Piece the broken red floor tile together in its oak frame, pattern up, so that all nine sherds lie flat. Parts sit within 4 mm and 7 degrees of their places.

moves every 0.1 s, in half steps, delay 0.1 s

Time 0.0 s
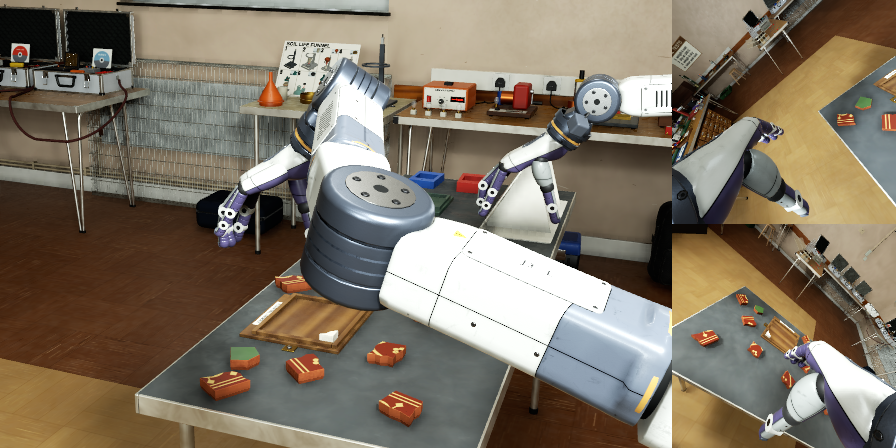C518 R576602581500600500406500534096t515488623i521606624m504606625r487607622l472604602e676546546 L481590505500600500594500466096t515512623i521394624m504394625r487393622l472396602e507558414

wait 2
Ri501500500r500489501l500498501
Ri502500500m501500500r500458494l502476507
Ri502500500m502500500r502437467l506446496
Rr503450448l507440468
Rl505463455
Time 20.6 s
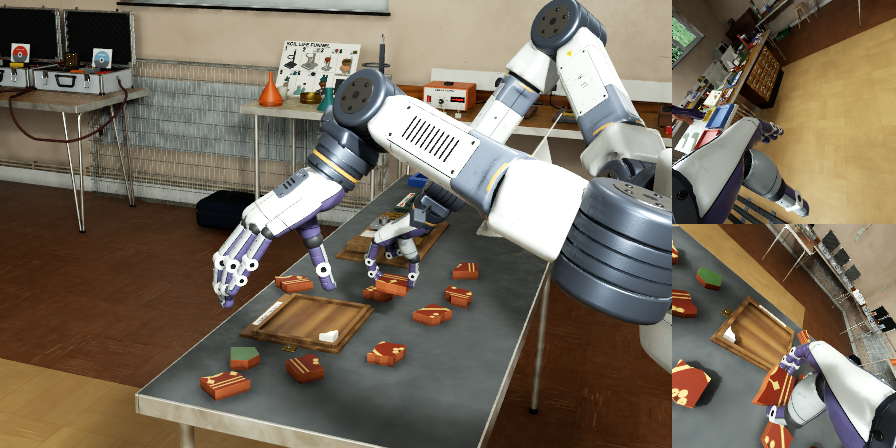C518 R526646619504599509409500541052t515511624i524578626m506578625r490543556l478542551e595531605 L485590466500600500596500528096t515512623i521394624m504394625r487393622l472396602e559557408

R458486497500462500500t501523497m500488496
R458486497500462500500
R458484500500462500500
R460484498499462502500
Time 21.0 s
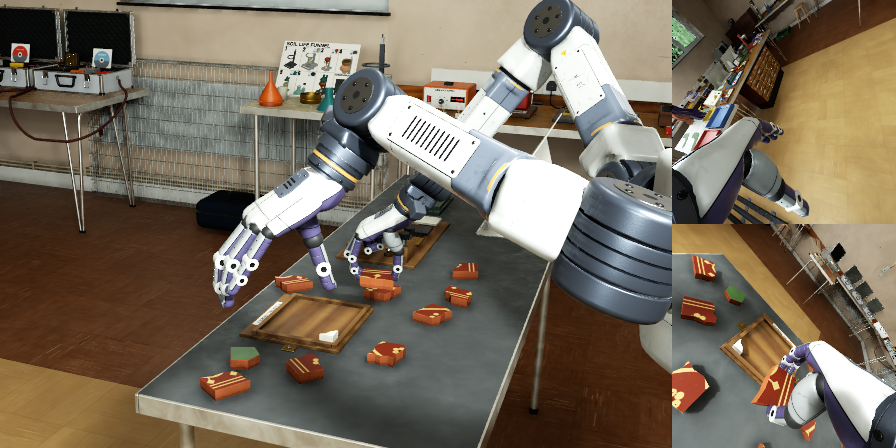C518 R517643618502599510401500515052t515510624i524577626m507578625r490543556l478542551e591531604 L485590466500600500596500528096t515512623i521394624m504394625r487393622l472396602e559557408

R460484498500462503500
R460486498502464501500
R458484500500462500500
R458486500500462500500
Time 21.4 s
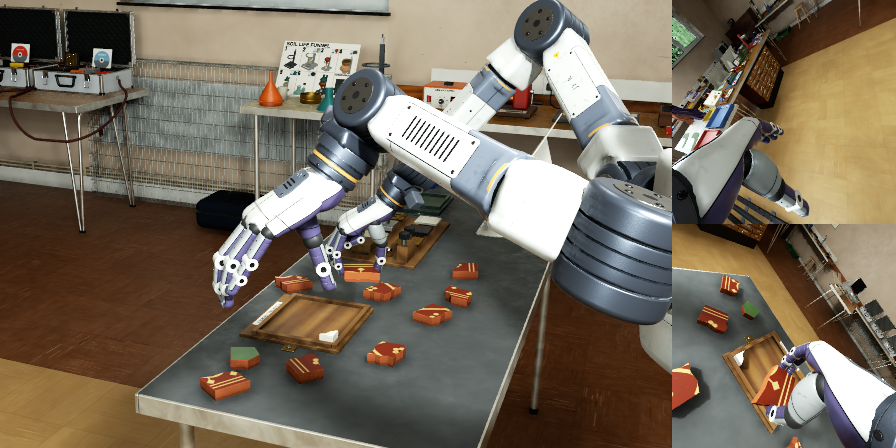C518 R509640618499599510401500488052t515510624i524577626m507578625r490543556l478542551e586532603 L485590466500600500596500528096t515512623i521394624m504394625r487393622l472396602e559557408

R460486498500462500500
R460486498500464500500e479524509
R460484498499462502500
R460484498499462502500
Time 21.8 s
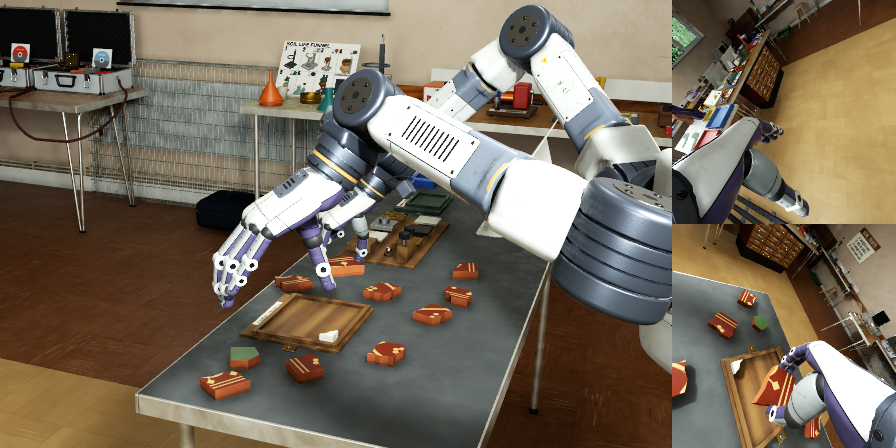C518 R500637618496599510407500462052t515510624i524577626m507578625r490543556l478542551e582537605 L485590466500600500596500528096t515512623i521394624m504394625r487393622l472396602e559557408

R460486498500462500500
R460486498500464500500
R460486498500464500500
R457484498499462502500
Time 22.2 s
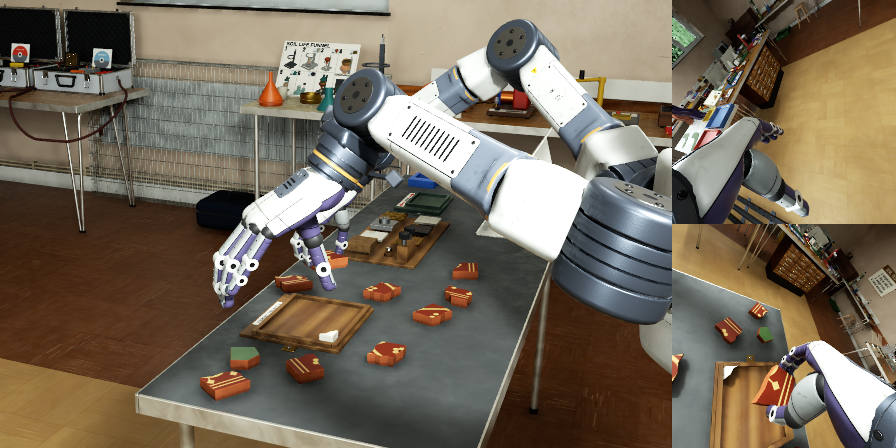C518 R492634617494599508420500440052t515510624i524577626m507578625r490543556l478542551e575543606 L485590466500600500596500528096t515512623i521394624m504394625r487393622l472396602e559557408

R458486500500462500500
R458486500500462500500
R458486500500462500500
R460484498500462500500
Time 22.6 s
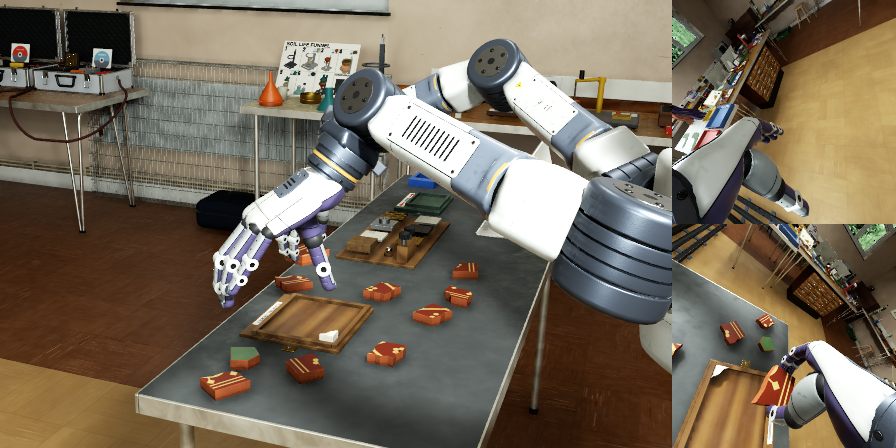C518 R484631617492599506439500420052t515510624i524577626m507577625r490543556l478542551e566553606 L485590466500600500596500528096t515512623i521394624m504394625r487393622l472396602e559557408

R464486499500466500500
R467488498499470502500
R475492497499478502500
R482494497500486500500
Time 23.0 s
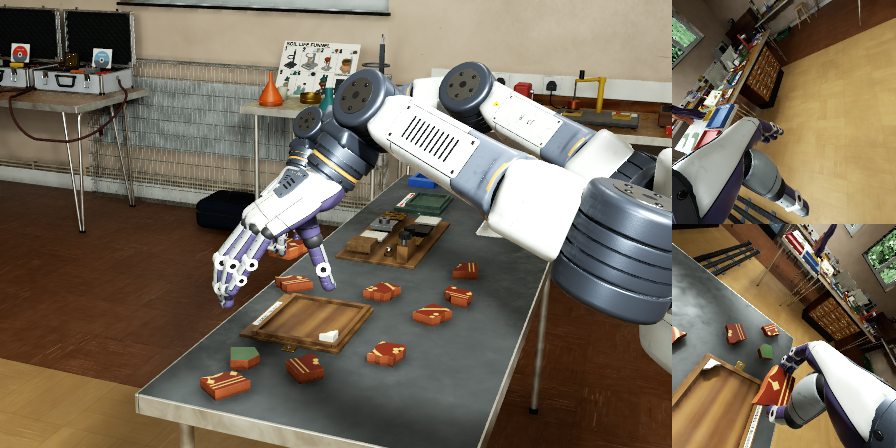C518 R477629617490599503459499409052t515510624i524577626m507577625r490543556l478542551e554561601 L485590466500600500596500528096t515512623i521394624m504394625r487393622l472396602e559557408

R491496499502492501500
hold
R501500498500500500500
R502500501
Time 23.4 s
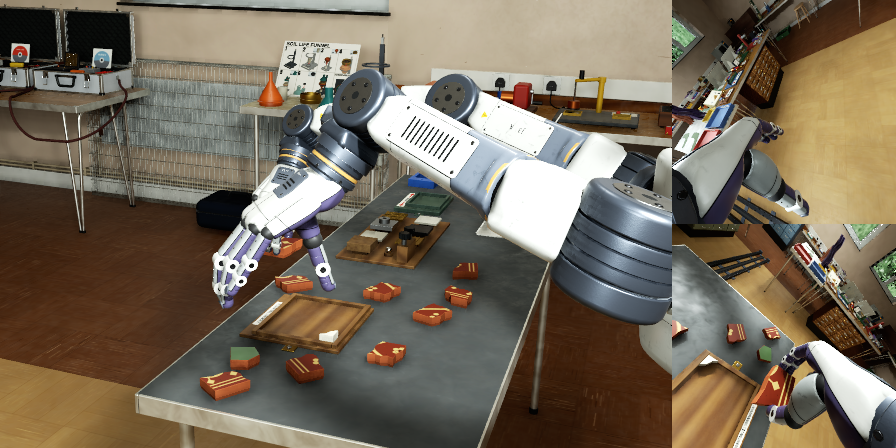C518 R475628617490599504464500407052t515510624i524577626m507577625r490543556l478542551e552562599 L485590466500600500596500528096t515512623i521394624m504394625r487393622l472396602e559557408

hold
hold
R501502498 L500504500
R501512498e498512499 L500514500e500514500
